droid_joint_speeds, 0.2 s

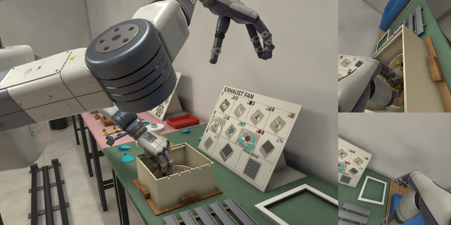R joints 100 29 -66 87 -114 98 -129, 621 -122 1261, 0 0 -100, 100 0 0, 96, tips 15 -12 123, 21 106 124, 4 106 125, -13 107 122, -28 104 102. L joints 37 58 -68 126 24 -47 20, 454 151 865, 29 9 -95, -61 78 -12, 8, tips 16 -34 123, 24 -57 126, 5 -57 124, -10 -41 59, -21 -40 53. Torso joints 731. Base. Camera 353 -763 1346, 14 95 -29, 98 -17 -8

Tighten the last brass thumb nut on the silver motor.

[0.00, 0.00, 0.00, 0.01, 0.00, 0.01, 0.01, 0.00, 0.000, 0.000, 0.000, 0.000, 0.000, 0.000, 0.000, 0.000, 0.000, 0.000, 0.000, 0.000, 0.000, 0.000, 0.000, 0.87, 0.11, -0.59, -0.43, 2.09, 0.49, -2.04, 1.00, -0.001, -0.014, -0.006, 0.000, 0.016, -0.006, 0.000, 0.000, 0.000, 0.000, 0.000, 0.000, 0.000, 0.000, 0.000, 0.000, 0.000, 0.000, 0.00]
